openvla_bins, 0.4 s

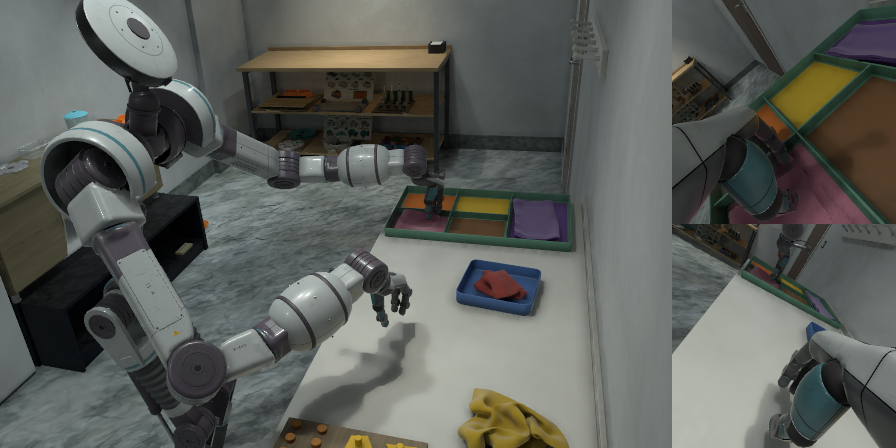R 146 238 1623, 12 85 51, 59 -48 66, 41, tips 21 27 153, 30 88 155, 6 88 155. L 346 -43 2191, 4 92 40, -51 36 -78, 37, tips 21 -29 153, 30 -87 155, 6 -87 155. Base. Camera 1024, -7 -89 -45

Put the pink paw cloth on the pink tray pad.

128 128 128 128 128 128 88 128 128 128 128 128 128 128 128 128 128 130 129 127 126 128 81 128 128 128 128 128 128 128 128 128 128 128 128
